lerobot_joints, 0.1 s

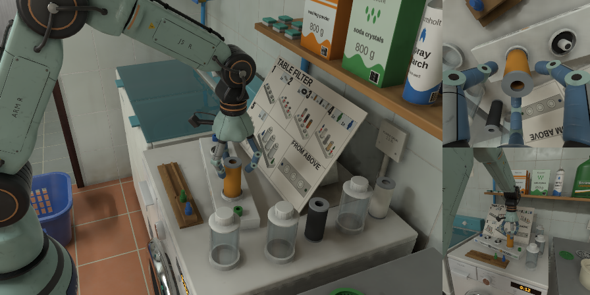R joints 0 12 100 0 58 -31, 454 -3 129, 0 0 -100, 86 50 0, 60, tips 0 -38 146, 33 19 146, -32 19 146. Torso joints 205. Base. Camera 169 -694 659, 29 79 -54, 94 -35 0
{"j1.pos": 0.4, "j2.pos": 12.0, "j3.pos": 99.6, "j4.pos": 0.1, "j5.pos": 57.9, "j6.pos": -30.7, "grip.pos": 42, "thumb_x.pos": 0.0, "thumb_y.pos": -38.0, "thumb_z.pos": 146.4, "index_x.pos": 33.5, "index_y.pos": 19.4, "index_z.pos": 146.4, "middle_x.pos": -32.4, "middle_y.pos": 18.7, "middle_z.pos": 146.3, "t1.pos": 205.0, "forward.pos": 0.0, "left.pos": 0.0, "turn_left.pos": 0.0}

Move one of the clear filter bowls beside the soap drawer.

{"j1.pos": 0.7, "j2.pos": 10.2, "j3.pos": 98.1, "j4.pos": 0.5, "j5.pos": 60.6, "j6.pos": -29.6, "grip.pos": 42, "thumb_x.pos": 0.0, "thumb_y.pos": -38.2, "thumb_z.pos": 146.4, "index_x.pos": 33.1, "index_y.pos": 18.8, "index_z.pos": 146.3, "middle_x.pos": -32.8, "middle_y.pos": 19.0, "middle_z.pos": 146.4, "t1.pos": 205.0, "forward.pos": -0.1, "left.pos": 0.2, "turn_left.pos": 0.0}
